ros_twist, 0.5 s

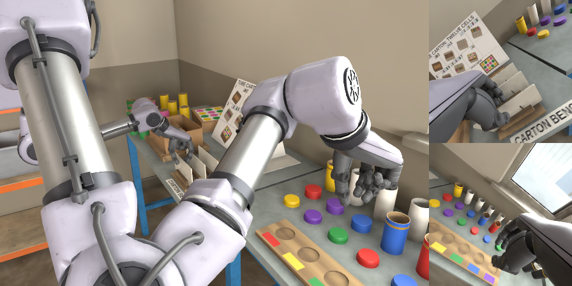R 438 -381 1073, 1 1 -100, 100 -1 1, 21, tips 15 29 124, 22 65 125, 5 65 125, -11 40 66, -27 37 60. L 382 281 869, 0 0 -100, -100 0 0, 21, tips 15 -29 124, 22 -65 126, 5 -65 125, -11 -40 66, -27 -38 59. Base. Camera 36 -685 1374, 40 82 -40, 89 -46 -4

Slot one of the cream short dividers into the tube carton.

right_twist: {linear: {x: 0.000, y: 0.000, z: 0.000}, angular: {x: 0.00, y: 0.00, z: 0.00}}
right_gripper: {position: 0.021}
right_thumb: {thumb_x: 0.000, thumb_y: 0.000, thumb_z: 0.000}
right_index: {index_x: 0.000, index_y: 0.000, index_z: 0.000}
right_middle: {middle_x: 0.000, middle_y: 0.000, middle_z: 0.000}
right_ring: {ring_x: 0.000, ring_y: 0.000, ring_z: 0.000}
right_little: {little_x: 0.000, little_y: 0.000, little_z: 0.000}
left_twist: {linear: {x: 0.000, y: 0.000, z: -0.012}, angular: {x: 0.00, y: 0.00, z: 0.00}}
left_gripper: {position: 0.005}
left_thumb: {thumb_x: 0.000, thumb_y: -0.010, thumb_z: 0.000}
left_index: {index_x: 0.000, index_y: 0.013, index_z: -0.001}
left_middle: {middle_x: 0.000, middle_y: 0.014, middle_z: 0.000}
left_ring: {ring_x: 0.000, ring_y: 0.000, ring_z: 0.000}
left_little: {little_x: 0.000, little_y: 0.000, little_z: 0.000}
cmd_vel: {linear: {x: 0.000, y: 0.000}, angular: {z: 0.000}}
